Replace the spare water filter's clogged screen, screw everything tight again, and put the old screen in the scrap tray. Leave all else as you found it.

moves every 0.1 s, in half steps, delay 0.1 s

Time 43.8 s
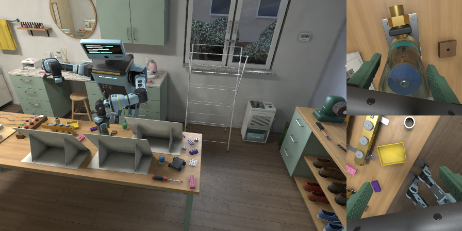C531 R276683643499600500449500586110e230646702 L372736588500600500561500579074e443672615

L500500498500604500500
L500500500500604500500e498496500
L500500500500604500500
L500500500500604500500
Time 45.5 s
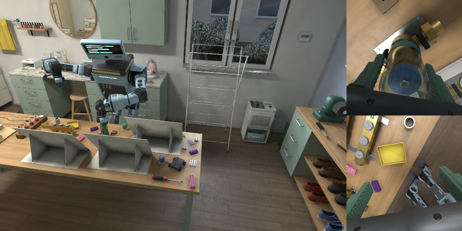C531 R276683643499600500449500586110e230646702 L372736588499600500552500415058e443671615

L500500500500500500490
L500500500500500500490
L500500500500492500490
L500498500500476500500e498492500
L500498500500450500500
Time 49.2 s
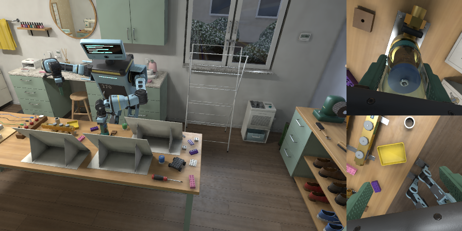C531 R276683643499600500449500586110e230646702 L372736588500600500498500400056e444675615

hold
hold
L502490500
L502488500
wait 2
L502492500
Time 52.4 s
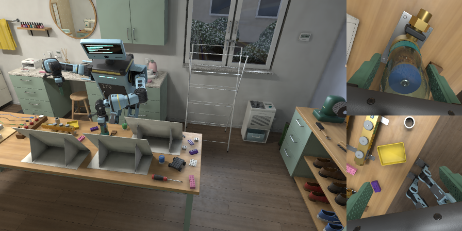C531 R276683643499600500449500586110e230646702 L372736587500600500498500600074e443672615

L498498500500604500500
L500502500500604500500e500496498
L500500500498602500500
L500500500498602500500
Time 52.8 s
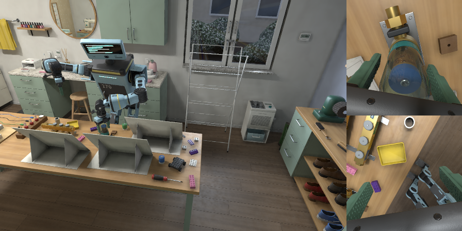C531 R276683643499600500449500586110e230646702 L372736587500600500569500573074e443671615

L500498500500604500500
L500502500500604500500e498494500
L500502500500604500500
L500500500500604500500
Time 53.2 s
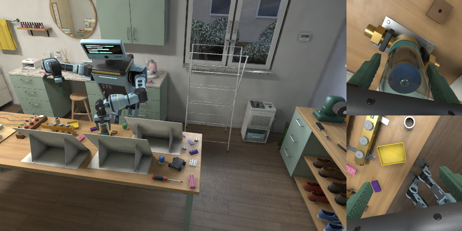C531 R276683643499600500449500586110e230646702 L372736588500600500600500504074e443671615

L500500500500604500500
L500498498498600500500e500494500
L502500500500584500500
L500500500500562500500
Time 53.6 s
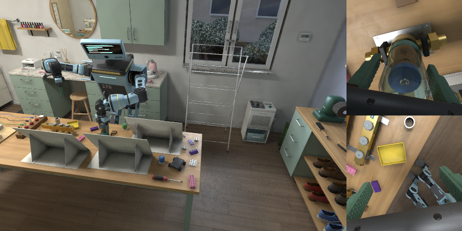C531 R276683643499600500449500586110e230646702 L372736587500600500575500434074e443671615

L500500500500536500500
hold
hold
hold
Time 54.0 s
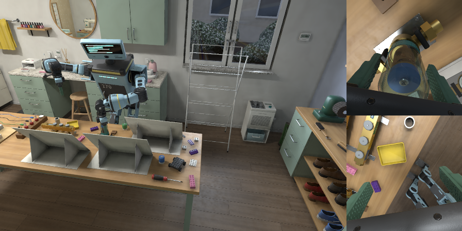C531 R276683643499600500449500586110e230646702 L372736587500600500552500415074e443670615

L500500500500500500460
L500500500500500500460
L500500500500500500460
L502500500500500500460
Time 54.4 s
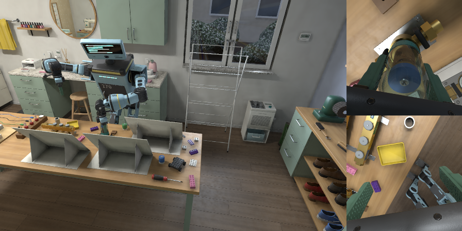C531 R276683643499600500449500586110e230646702 L372736588500600500552500415057e443670615

L500500500500500500490
L500500500500500500490
L500500500500492500490
L500498500500476500500
L500498500500450500500
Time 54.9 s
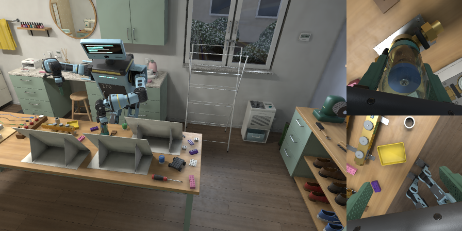C531 R276683643499600500449500586110e230646702 L372736588500600500556500417057e443671615

L500498500500418500500e500496500
L500498500500398500500
L500498500500390500500
L500498500500388500500e500498500
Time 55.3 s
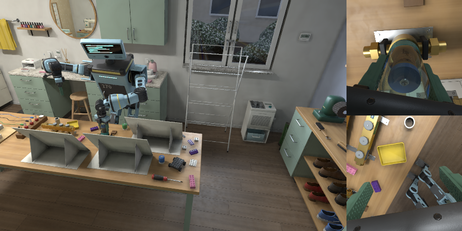C531 R276683643499600500449500586110e230646702 L372736587500600500594500465057e443670615

L500498502500388500500
L500498502500390500500
L498498502500390500500e500500500
L498498500500388500500
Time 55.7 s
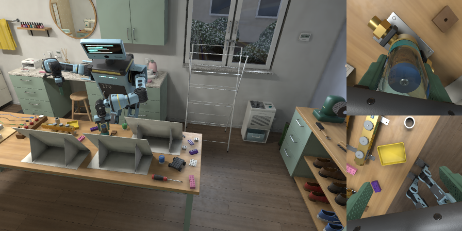C531 R276683643499600500449500586110e230646702 L372736587500600500589500545057e443671615

L498498500500390500500
L498498500500390502500e500500500
L498498500500390502500
L498498500500392502500
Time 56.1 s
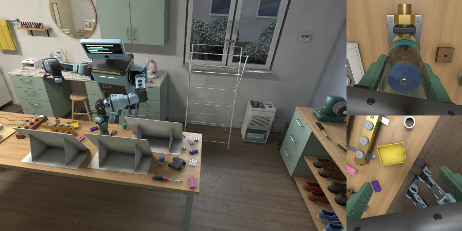C531 R277683643499600500449500586110e230645702 L372736588500600500518500598057e443671615

L498498498500390502500e500502500
L498498498500388502500
L498498498500390502500
L498498498500388502500e500500500
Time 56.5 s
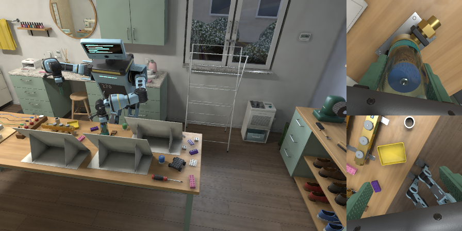C531 R277683643499600500449500586110e230645702 L372736588500600500449500586057e443672615

L498500498500390502500
L498500498500390502500
L498500498500388502500e502502500
L498500498500388500500
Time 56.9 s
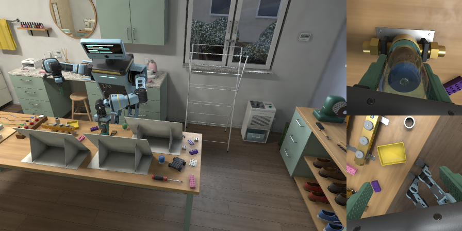C531 R277683643499600500449500586110e230645702 L372736588500600500402500522057e443673615

L498500498500388500500
L500500498500390500500
L500500498500390500500e502502500
L500500498500388500500
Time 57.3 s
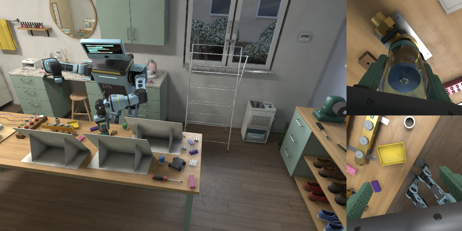C531 R277683643499600500449500586110e230646702 L372735588500600500418500443057e443674615

L500500498500390500500
L500498498500406500500e502500502
L500496498500434500500
L500494498500456500500
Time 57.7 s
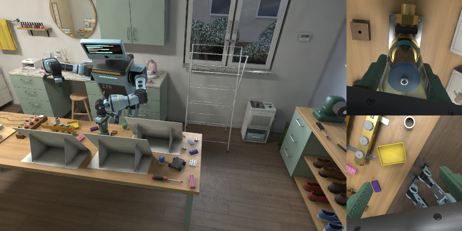C531 R276683643499600500449500586110e230646702 L372735588500600500477500403057e443674615

L500490500500466500500
L500488500500474500500
hold
hold
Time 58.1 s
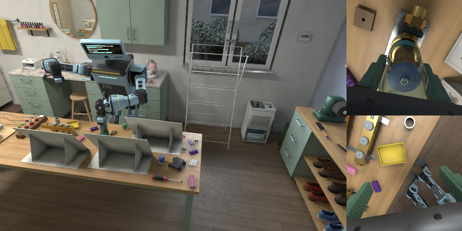C531 R276683643499600500449500586110e230646702 L372735588500600500499500400057e444674615

hold
L500492500
L500496500500500500517
hold
hold
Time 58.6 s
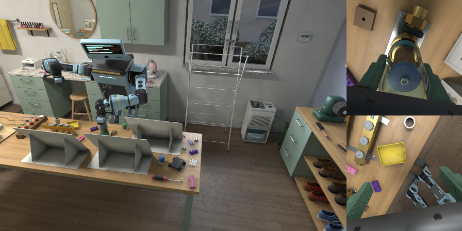C531 R276683643499600500449500586110e230646702 L372735587499600500499500400064e444675615

hold
L500506502500502500500
L500506500500514500500
L502506500500534500500
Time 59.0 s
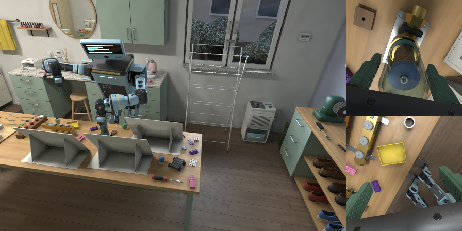C531 R276683643499600500449500586110e230646702 L372735587499600500497500400074e444674615

L502504500500560500500e500494500
L500502500500582500500
L500498500500596500500
L500502502500600500500
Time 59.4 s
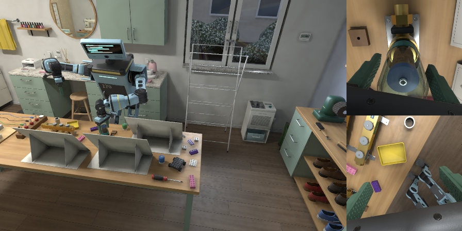C531 R276683643499600500449500586110e230646702 L372736587500600500451500413074e444674615

L500500500500604500500e500492498
L500498500500604500500
L500498500498604500500
L500498500498604500500
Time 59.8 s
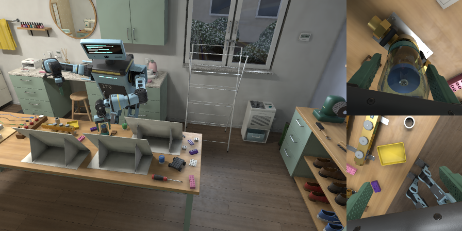C531 R276683643499600500449500586110e230646702 L372735587500600500402500481074e444673615

L500500500500604500500e498492498
L500500500500604500500
L500500500500604500500
L500500500500602498500
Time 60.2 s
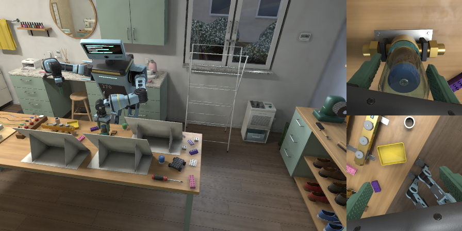C531 R276683643499600500449500586110e230646702 L372735587499600500417499555074e444672615

L500500500500604498500e498494500
L500500500500604500500
L500500500500604500500
L500502500500604500500e500496500
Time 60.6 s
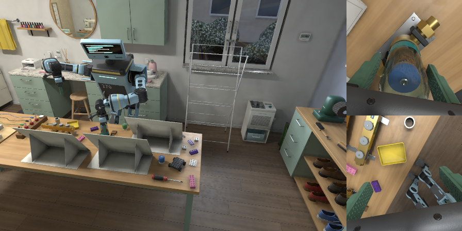C531 R276683643499600500449500586110e230646702 L372736588500600500479500598074e443672615

L500498500500604500500
L500498500500604500500
L500500500500604500500e500496500
L500500500498604500500
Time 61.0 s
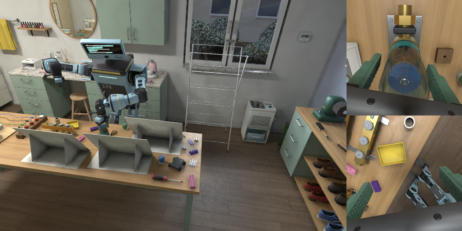C531 R276683643499600500449500586110e230646702 L372736588500600500553500585074e443671615

L500500498498604500500
L500502500500602500500e500496500
L500500500500604500500
L500500500500604500500
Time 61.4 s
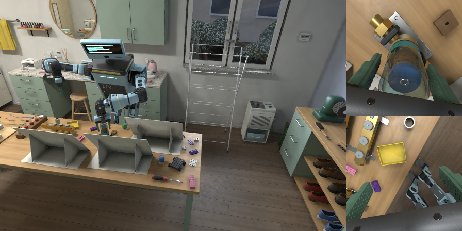C531 R276683643499600500449500586110e230646702 L372736588500600500594500533074e443671615

L500500500500604500500
L500500500500604500500e500494498
L500500500500604500500
L500498500500600500500
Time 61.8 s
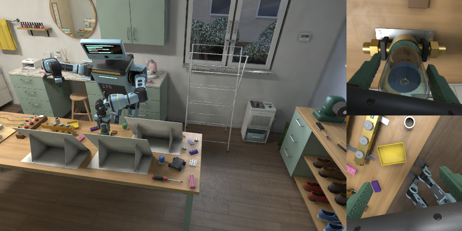C531 R276683643499600500449500586110e230646702 L372736588500600500586500449074e443670615

L500498500498584500500
L500500500500564500500
L500500498500534500500e498494500
hold
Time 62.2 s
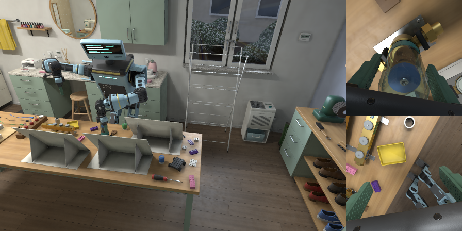C531 R277683643499600500449500586110e230646702 L372735588500600500554500416074e443671615

hold
L500502502500500500500
L500500502500500500460
L500500500500500500460
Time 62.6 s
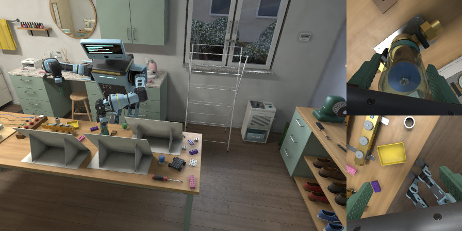C531 R276683643499600500449500586110e230646702 L372736587500600500553500415071e443670615

L500500500500500500460
L500500500500500500460
L500500500500498500490
L500498500500484500490
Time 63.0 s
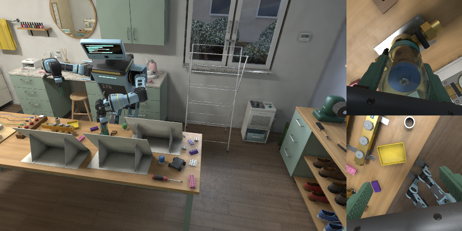C531 R276683643499600500449500586110e230646702 L372735588500600500553500415057e443670615

L500498500500466500490
L500498500500434500500
L500498500500404500500e500498500
L500498500500392500500
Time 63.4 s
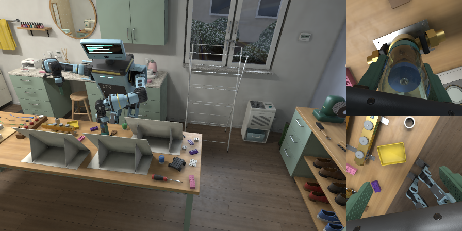C531 R276683643499600500449500586110e230646702 L372735587500600500585500447057e443670615

L500498500500390500500
L500498500500390500500e500500500
L500498500500390500500
L498498500500390502500
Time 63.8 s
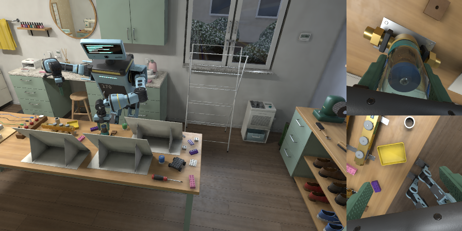C531 R276683643499600500449500586110e230646702 L372735587500600500599500517057e443671615

L498498500500390502500e500500500
L498498500500388502500
L498498498500390502500
L498498498500390502500e500500500
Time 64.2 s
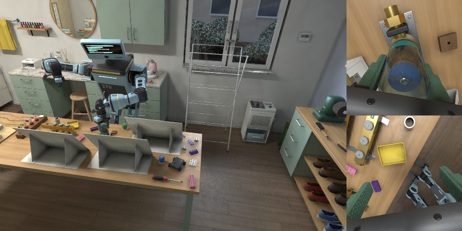C531 R277683643499600500449500586110e230646702 L372735588500600500555500583057e443671615

L498498498500390502500
L498500498500390500500
L498502498500390500500e500502500
L498500498498390502500
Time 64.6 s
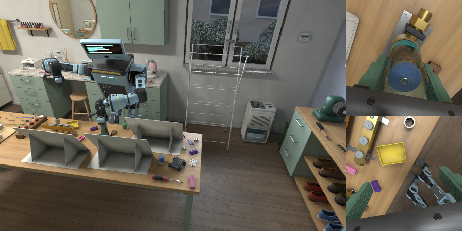C531 R277683643499600500449500586110e230646702 L372735587501600501468500595057e443671615

L498500498498388502500
L498500498498390500500e502500500
L498500498500390500500
L498500498498390502500
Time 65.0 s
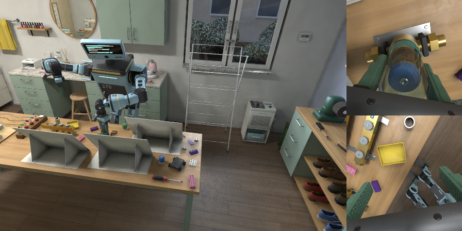C531 R277683643499600500449500586110e230646702 L372735588501600501409500540057e443672615

L498500498498390502500e502502502
L500500498498390502500
L500500498500390500500
L500500498500388500500e502502500
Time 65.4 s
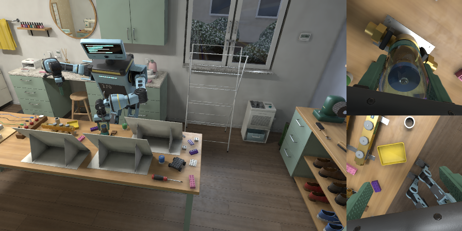C531 R277683643499600500449500586110e230646702 L372735588500600500404500471057e443672615

L500500498500390500500
L500500498498388500500
L500500498498396500500e502502502
L500496500498420500500
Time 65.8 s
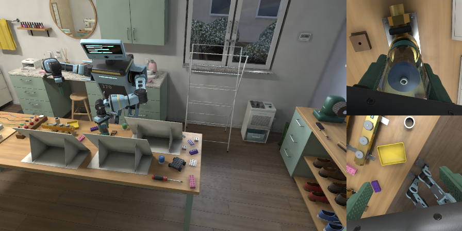C531 R277683643499600500449500586110e230646702 L372735587500600500464500407057e443674615

L500494500500446500500
L500492500500462500500
L500492500500468500500
L502494500500482500500
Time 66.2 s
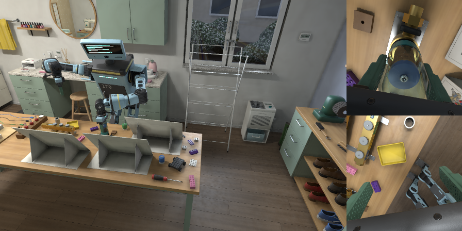C531 R276683643499600500449500586110e230646702 L372734587500600500494500400057e444673615

hold
hold
hold
L500484500
L500468500
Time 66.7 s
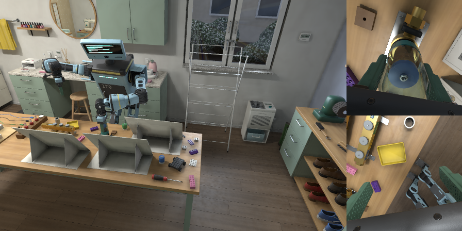C531 R276683643499600500449500586110e230646702 L372733587500600500499500400057e444673615

L500452500
L500444502e502468500
L500436500
L500434500
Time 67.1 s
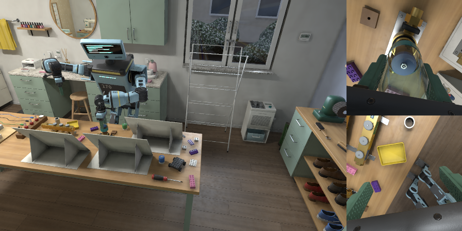C531 R276683643499600500449500586110e230646702 L372724588499600500499500400057e444669615

L499440504500502500500
L496444509500508500500
L494460520502518500500
L492476530502528498500
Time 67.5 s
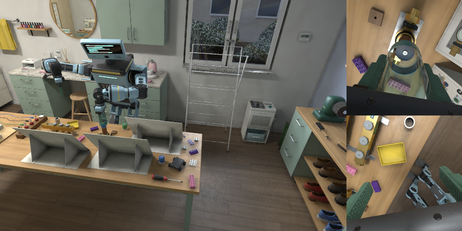C531 R276683643499600500449500586110e230646702 L371710589499600500495500400057e444662615

L491492535500534498500e500490500
L490502533500534500500
L492510528500534500500
L493512528500534500500
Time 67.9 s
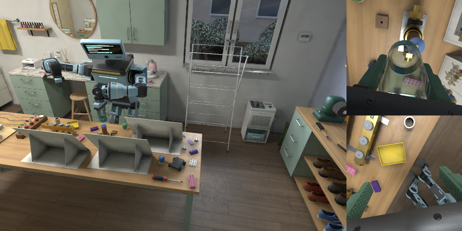C531 R276683643499600500449500586110e230646702 L370709596500600500471500404057e444661615

L492514528500534500500
L492512528502532500500
L490512529502534500500
L490514531500534502500
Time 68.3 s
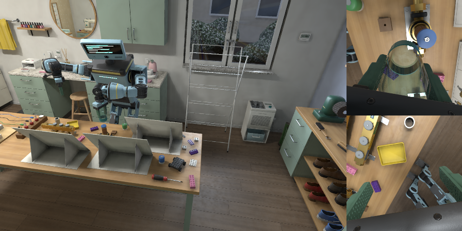C531 R276683643499600500449500586110e230646702 L368712602500600500448501415057e443663615

L492514530500534502500
R500500500 L492514528500534500500
L490512529500534500500e492500500
L490514529500532500500
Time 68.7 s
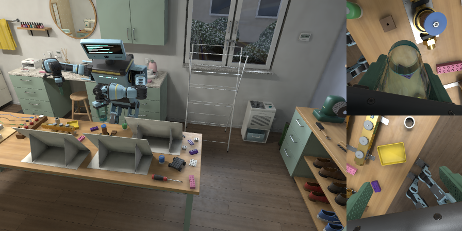C531 R277683643499600500449500586110e230646702 L366714607500600500430500429057e443665615

L492512528500532500500
L493516528502534500500
L495520524500534500500
L494530520500534500500
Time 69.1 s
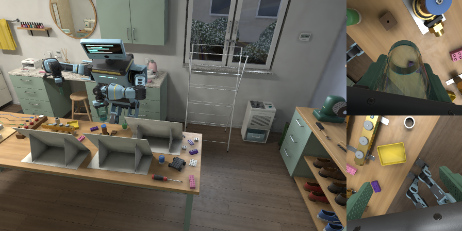C531 R276683643499600500449500586110e230646702 L364718614500600501413500451057e441667614

L495542513500534500500
L498554509500534500500
L499560506500534500500
L499560506500532500500e498524500
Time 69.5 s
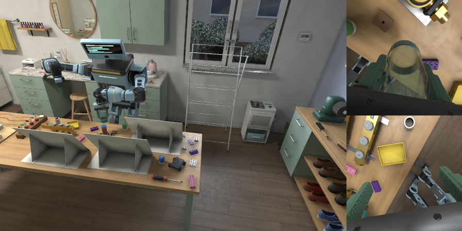C531 R276683643499600500449500586110e230646702 L363728617500600500403500475057e440673615

L499562504500524500500
L501562504500514500500
L500556502
L502550500
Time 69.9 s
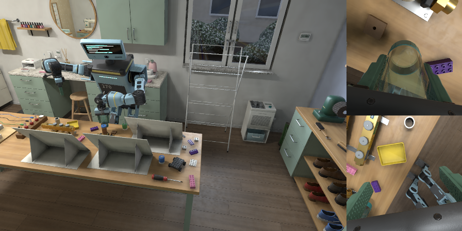C531 R276683643499600500449500586110e230646702 L363740618500600500401501490057e440677615

L500536500
L498524500
L498512500
hold
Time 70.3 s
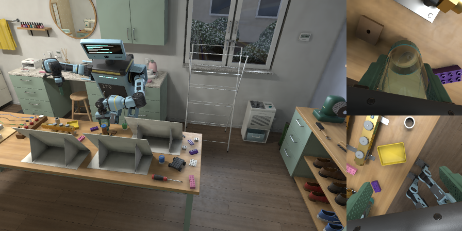C531 R276683643499600500449500586110e230646702 L363748618501600500401501490057e439682616

hold
hold
L500506498
L500512498
L500514500
